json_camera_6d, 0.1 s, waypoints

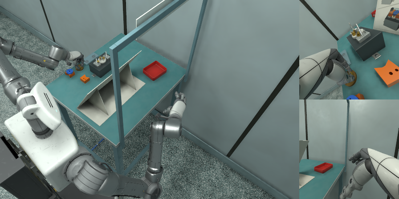R 114 18 1311, -24 -14 96, 64 -77 5, 104, tips 9 -10 133, 25 112 135, 7 113 135, -11 113 131. L -463 -222 1629, -1 56 83, -62 65 -44, 2, tips 16 -36 135, 17 -63 136, 7 -47 80, -10 -43 71. Base. Camera 1220, 5 -60 -80
{"right": {"position": [0.114, 0.018, 1.311], "rotation": [-0.732, -0.623, -0.274, 0.635, -0.770, 0.054], "gripper": 0.104, "thumb": [0.009, -0.010, 0.133], "index": [0.025, 0.112, 0.135], "middle": [0.007, 0.113, 0.135], "ring": [-0.011, 0.113, 0.131]}, "left": {"position": [-0.463, -0.222, 1.629], "rotation": [0.788, 0.514, -0.338, -0.615, 0.654, -0.440], "gripper": 0.002, "thumb": [0.016, -0.036, 0.135], "index": [0.017, -0.063, 0.136], "middle": [0.007, -0.047, 0.080], "ring": [-0.010, -0.043, 0.071]}, "base": [0.000, 0.000, 0.000]}

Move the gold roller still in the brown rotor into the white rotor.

{"right": {"position": [0.114, 0.018, 1.311], "rotation": [-0.732, -0.623, -0.274, 0.636, -0.770, 0.054], "gripper": 0.104, "thumb": [0.009, -0.010, 0.133], "index": [0.025, 0.112, 0.135], "middle": [0.007, 0.113, 0.135], "ring": [-0.011, 0.113, 0.131]}, "left": {"position": [-0.462, -0.228, 1.621], "rotation": [0.788, 0.514, -0.338, -0.615, 0.654, -0.440], "gripper": 0.000, "thumb": [0.017, -0.047, 0.131], "index": [0.019, -0.051, 0.132], "middle": [0.007, -0.047, 0.076], "ring": [-0.010, -0.043, 0.067]}, "base": [0.000, 0.000, 0.000]}
